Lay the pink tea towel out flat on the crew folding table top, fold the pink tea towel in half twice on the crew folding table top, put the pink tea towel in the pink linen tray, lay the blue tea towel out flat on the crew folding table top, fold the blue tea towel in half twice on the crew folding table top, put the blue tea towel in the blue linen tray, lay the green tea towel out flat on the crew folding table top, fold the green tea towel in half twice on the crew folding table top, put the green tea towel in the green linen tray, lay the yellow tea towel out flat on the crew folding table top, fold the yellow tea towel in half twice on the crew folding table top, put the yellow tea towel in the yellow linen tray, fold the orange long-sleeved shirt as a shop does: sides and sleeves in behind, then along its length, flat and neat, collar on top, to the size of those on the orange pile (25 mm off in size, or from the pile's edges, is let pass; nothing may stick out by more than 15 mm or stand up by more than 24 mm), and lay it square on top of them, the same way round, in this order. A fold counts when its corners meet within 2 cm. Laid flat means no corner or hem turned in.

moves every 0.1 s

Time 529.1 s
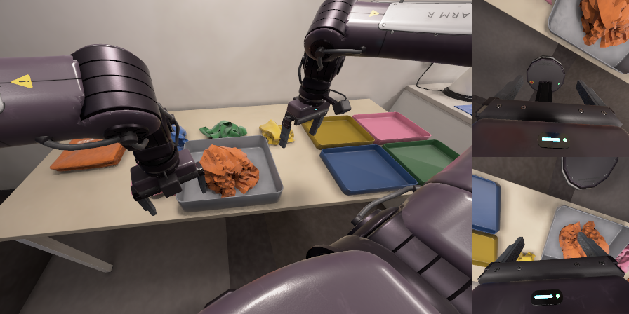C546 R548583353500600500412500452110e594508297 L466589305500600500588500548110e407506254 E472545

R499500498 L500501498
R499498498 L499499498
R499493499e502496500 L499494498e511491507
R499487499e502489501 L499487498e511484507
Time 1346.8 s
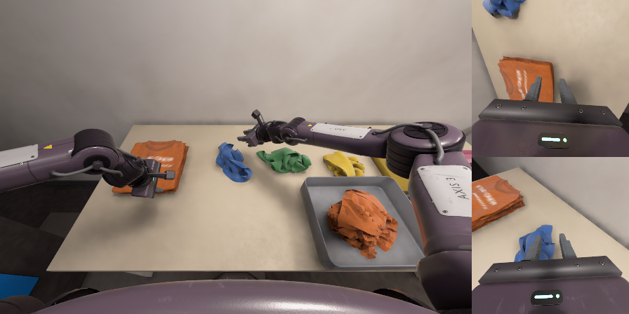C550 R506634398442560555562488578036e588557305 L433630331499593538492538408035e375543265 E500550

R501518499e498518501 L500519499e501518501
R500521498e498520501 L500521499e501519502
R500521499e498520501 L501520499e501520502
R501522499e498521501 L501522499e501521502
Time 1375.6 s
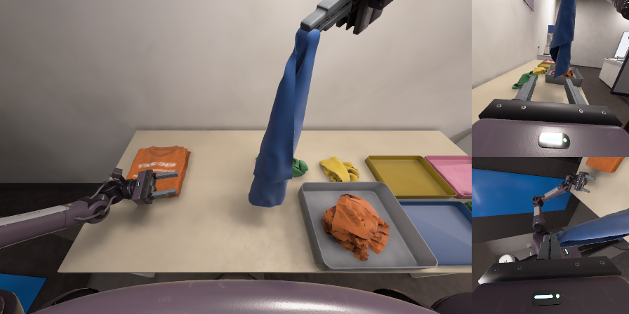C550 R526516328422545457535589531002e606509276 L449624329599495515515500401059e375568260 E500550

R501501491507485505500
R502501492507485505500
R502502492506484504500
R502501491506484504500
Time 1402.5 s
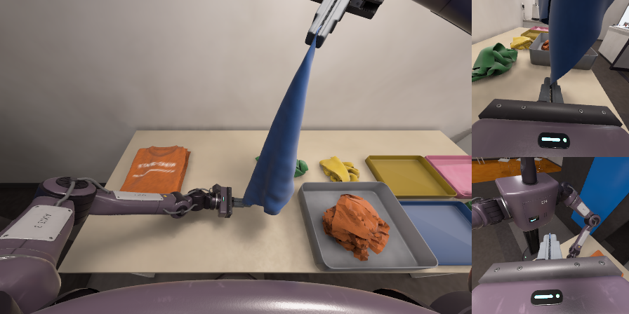C550 R527517321450549429414484549002e602520288 L516660326597525505505500400002e406585291 E500550

hold
hold
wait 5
R502502498500502500500 L495499499500500501500
R506504498500504500500 L489497499
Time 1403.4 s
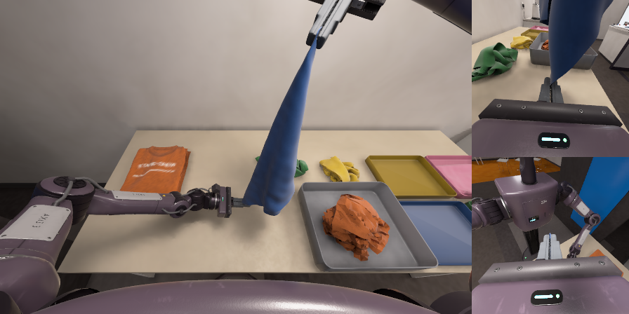C550 R528517321448549430415484551002e603520288 L514660326597526505505500400002e406585291 E500550

R513507498500507500500 L480495499500500502500
R518511498499510500500 L471492499500500503500e481479498
R521513498499512500500 L465490500500500504500
R522514498499513499500 L464489500500501504500
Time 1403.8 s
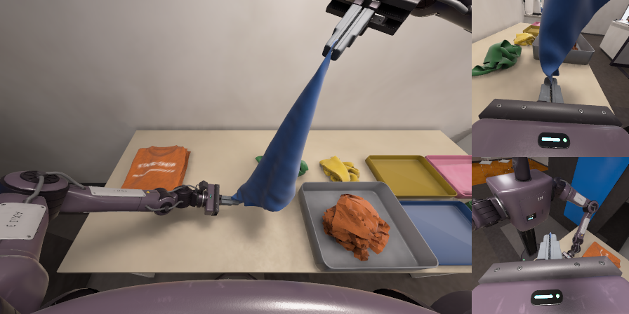C550 R536522321438548438424485564002e611522280 L501656326595531505505500400002e398577289 E500550

R523514499498514499500 L463490499500501504500
R523514499498514500500 L464491499500501504500e478481485
R522515499499513500500 L465490499500501504500e479482483
R521515499499513499500 L465489499500501504500e480483482
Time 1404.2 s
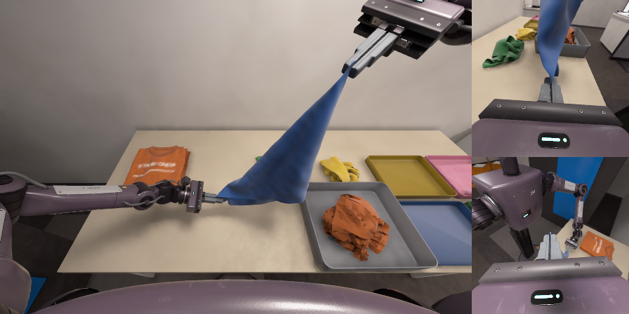C550 R546528321427547451439487578002e619523269 L485652326593537504504501400002e388569283 E500550

R520517500499514499500 L465487500500501504500e481483481
R518518500499513499500 L466486500500501504500
R515517499499511499500e504499488 L472486500500501503500
R511516499499510500500e502504499 L478488499500500503500
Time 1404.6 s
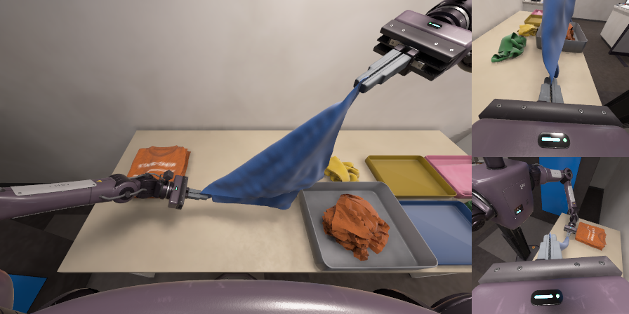C550 R554535322419547465455489589002e622521260 L472645327591542503503501400002e380561275 E500550

R510516500498509500500e501508508 L480488499499500503500e490490485
R511518500498510500500e499510513 L477486500500501503500e490490483
R509514499499508500500e499508510 L474484499500501503500
R503507498 L480487498500501503500
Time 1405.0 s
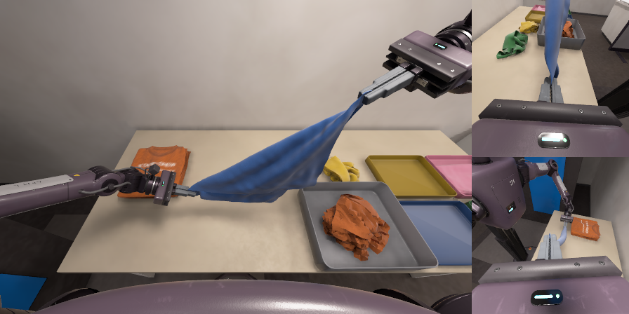C550 R558540322415546474467491594002e622524262 L462638326589546503503501400002e376556267 E500550

R499502497 L492494498
L499500499500500500500
L500501500
hold
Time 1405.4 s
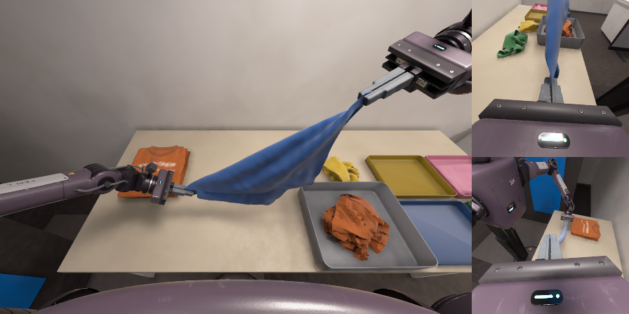C550 R558540323415546474466491594002e622525263 L461638326588547503503500400002e375555266 E500550

hold
hold
R497501497
hold
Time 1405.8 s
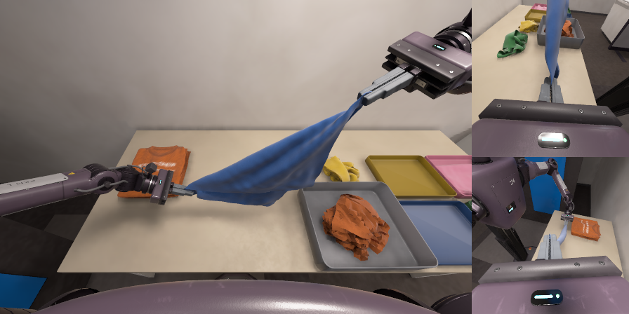C550 R558540322415546474466491594002e622524263 L461638326588547503503500400002e375555266 E500550

hold
R499501498500500500500
hold
hold
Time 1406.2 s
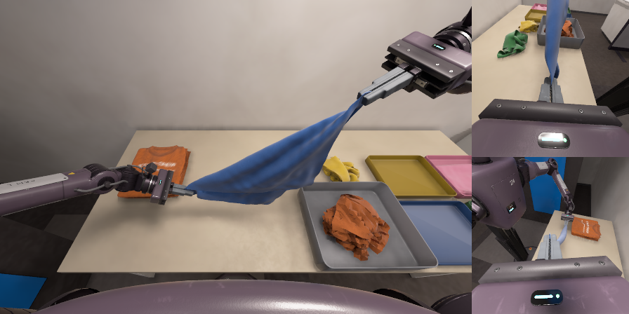C550 R558540322415547474466491594002e622524263 L461638326588547503503500400002e375555266 E500550

hold
hold
hold
hold
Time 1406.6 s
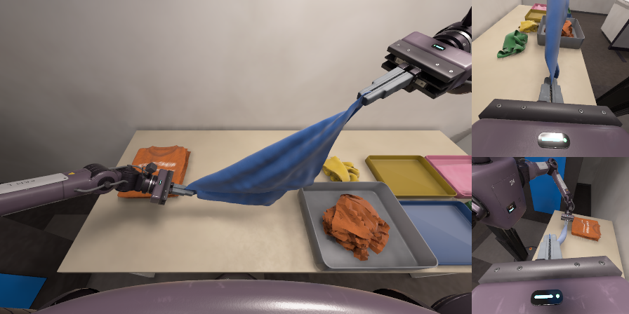C550 R558540322415547474466491594002e622524263 L461638326588547503503501400002e375555266 E500550

hold
hold
hold
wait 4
R498502498500500501500 L499500499
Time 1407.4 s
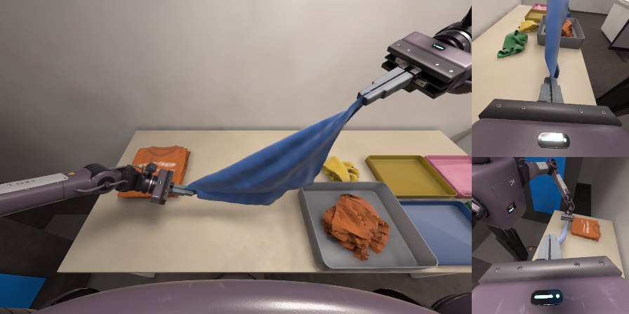C550 R558540322415547474466492594002e622524263 L461638326588547503503500400002e375555266 E500550

R498502497499500504500 L498499499
R497503497498500507500 L497497499500500501500
R497504497497501510500 L497496499
R498505498497501512500 L496496499500500501500
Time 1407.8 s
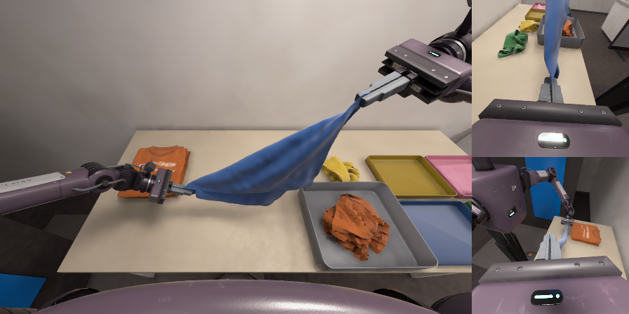C550 R557541322412540473467491594002e624527263 L460637326588547503503500400002e375555265 E500550

R499505498496500513500 L495495499500501501500
R498504498496500513500 L495495499500501502500
R498504498496500513500 L495495499
R498503497496500513500 L495495498500500501500
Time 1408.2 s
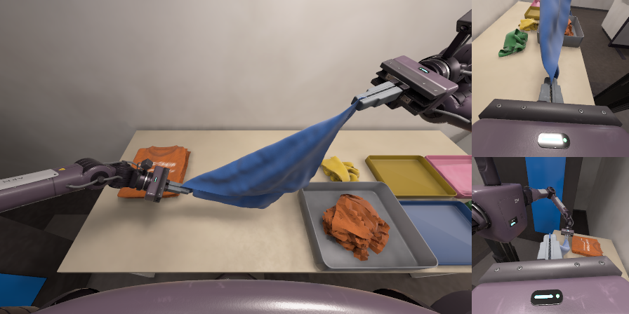C550 R556543322406518470469490594002e627539261 L458634326587549502502500400002e374553263 E500550

R499504497496501513500 L495495498500500501500
R499503498497501511500e504524492 L496496498
R499503498498500509500e503522494 L497497498500500501500
R500503498498500508500 L497497499
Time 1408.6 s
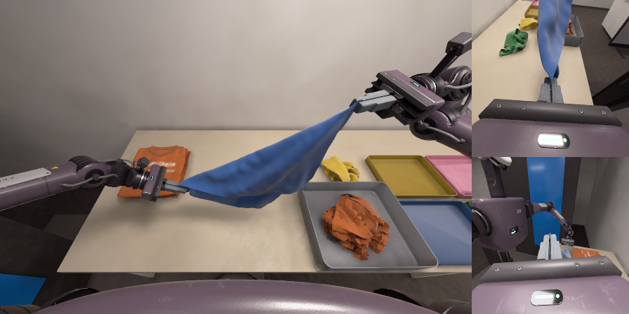C550 R556543322405502470470490595002e629549257 L456632326586550502502500400002e373552261 E500550

R500503498498500508500 L497497499500501501500
R500502499497500509500 L496497499
R500503499497501510500 L496497499500500501500
R500504498497502510500 L496495500500500501500
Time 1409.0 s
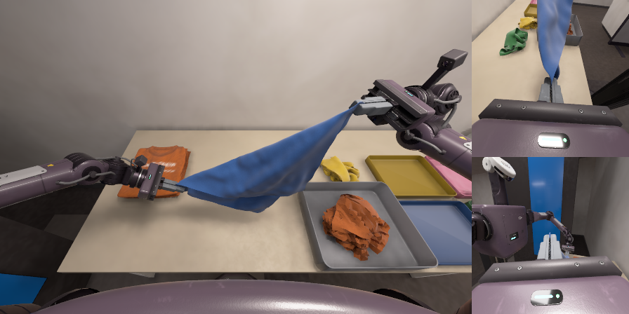C550 R557545322405487471472490596002e628559258 L454630326585552502502500400002e373552260 E500550

R500503498497503510500 L495493499500500501500
R500504499498506507500 L494492498500500501500
R500505499499509504500 L492492498500500502500
R500506499500512501500 L491491499
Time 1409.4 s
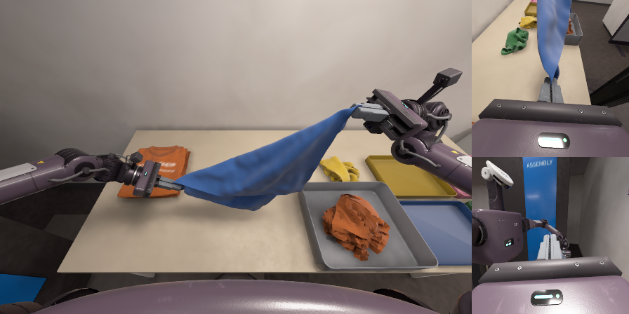C550 R557546322405475480482491598002e630558253 L452627326584554502502500400002e372551257 E500550

R500506500500513500500 L491491499500501501500
R501506500500514500500 L491491499500501501500
R502506501500514500500 L491491500
R501506501500514499500 L491490500500500501500
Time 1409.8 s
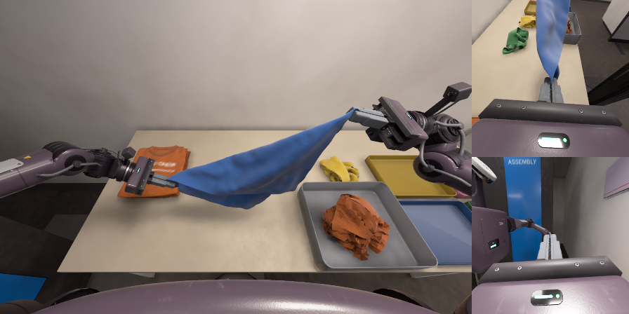C550 R557548323403475499502491600002e632551241 L448622326584555501501500400002e371550256 E500550

R501507501500514499500 L490490499500500502500
R501507500500514500500 L491491498
R501506500500513500500 L491491498500500501500
R501505500500513500500 L491490499500501501500
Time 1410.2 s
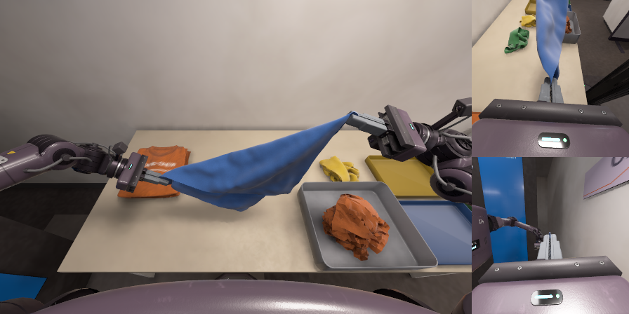C550 R558551324405475519522491597002e631546231 L444618326582557502502500400002e371549253 E500550

R502505500500513500500 L491490500500501502500
R502506501500514500500 L492490500
R502507501500513499500 L492490499500500501500
R503509500499511498500 L491490499500500501500
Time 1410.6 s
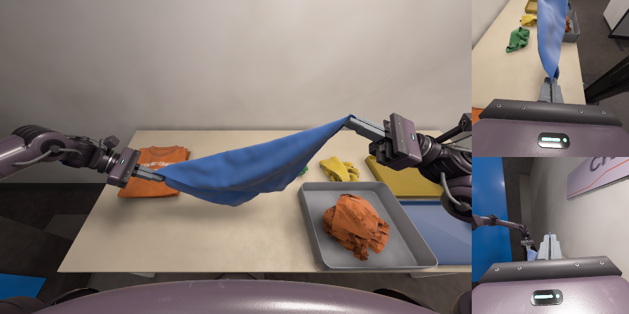C550 R559553325411476538541491591002e630541224 L440613326581559501501500400002e370549251 E500550

R503513499497509496500 L491490499500500501500
R502517500495505493500 L493489499500501502500
R502520500494502491500 L493489499500501502500
R503522500493502489500 L493489499500500502500
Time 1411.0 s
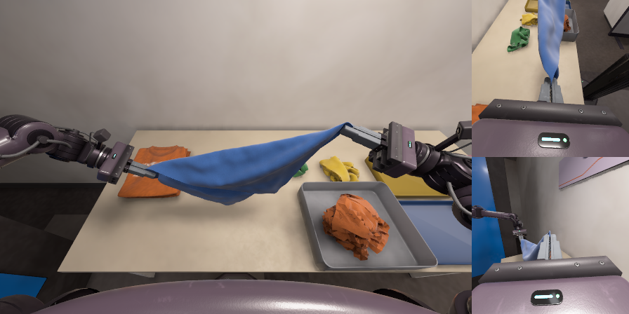C550 R560560326413487547548492587002e629537220 L437608327580561501500501400002e370548250 E500550

R503523500492502489500 L493490499
R503523499492501489500 L493489499500501502500
R504522498492501489500 L493489499
R505522499492501489500 L493489499500500502500
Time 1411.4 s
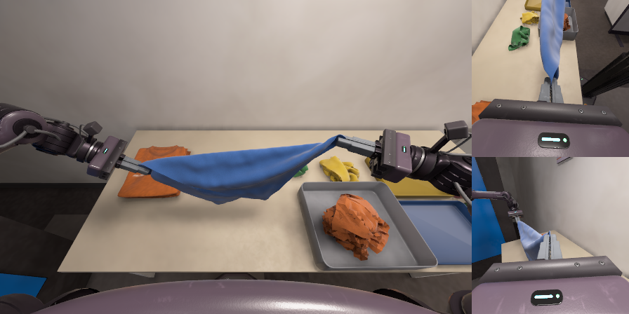C550 R561570326413507549549494587002e627532218 L433603327578563500500500400002e370548250 E500550

R504523498492501489500e498495498 L493489498
R504523498492501489500 L494489498500501501500
R504523498492501489500 L494488498500501502500
R505523499491501489500 L493488499
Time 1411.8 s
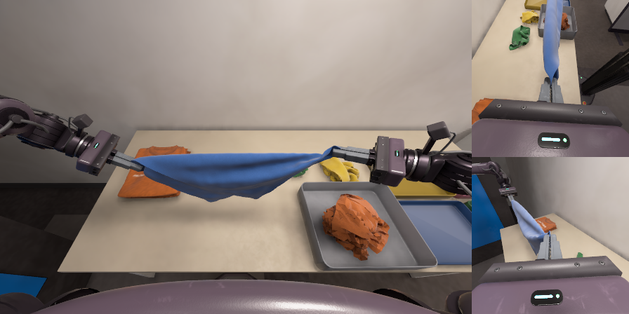C550 R563579326416525548549496587002e626530218 L431598326577564500500500400002e370547250 E500550

R505522499492501489500 L493489499499500502500
R504521498493501489500 L494489499
R504520498493501490500 L494490498500500501500
R503515498495501493500 L495493498
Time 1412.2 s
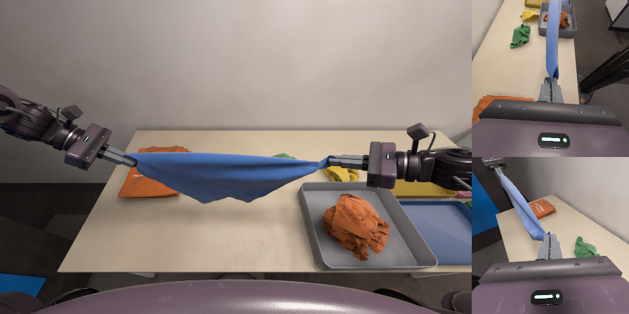C550 R565589325423545545550499587002e626527220 L428593326575566500500500400002e370546250 E500550

R503509499497501496500 L497496499500501501500
hold
R501501499499500499500 L500500499
hold
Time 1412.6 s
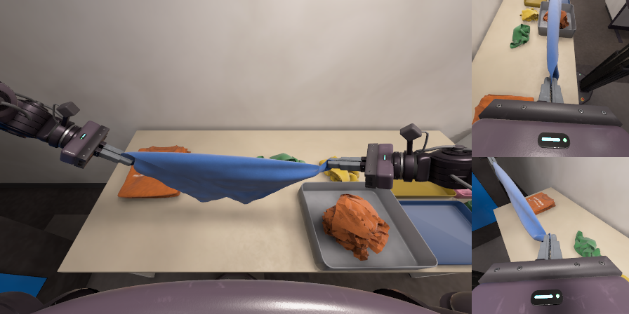C550 R565591325425550544550500586002e626527221 L427592326574567499499500400002e370545251 E500550

hold
hold
hold
R501501499
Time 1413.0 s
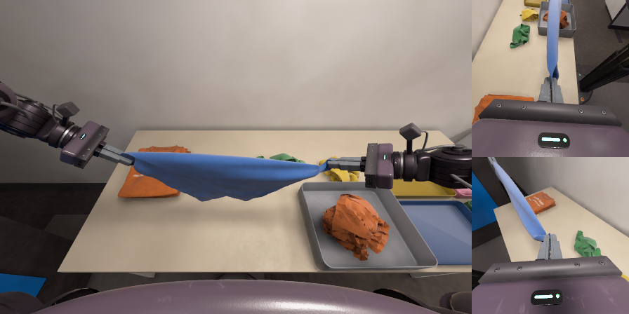C550 R565591325425550543550500587002e626527221 L427592326574567499499500400002e370545251 E500550

hold
hold
hold
hold
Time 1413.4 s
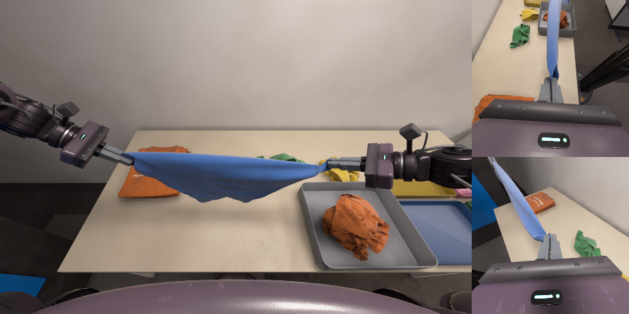C550 R565591325425550543550500587002e626527222 L427592326574567499499500400002e370545251 E500550

hold
hold
hold
hold
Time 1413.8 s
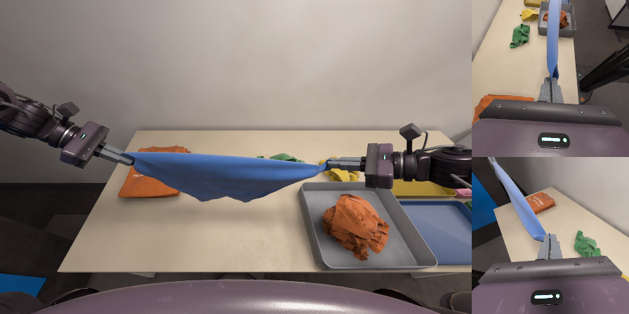C550 R565591325425550543550500587002e626527222 L427592326574567499499500400002e370545251 E500550

R501501499 L502501502501500501500
R502502499500501500500 L505502506503501501500
R505504499500502500500 L510503514505503502500e503490512
R508504498500502499500 L514503521506504504500
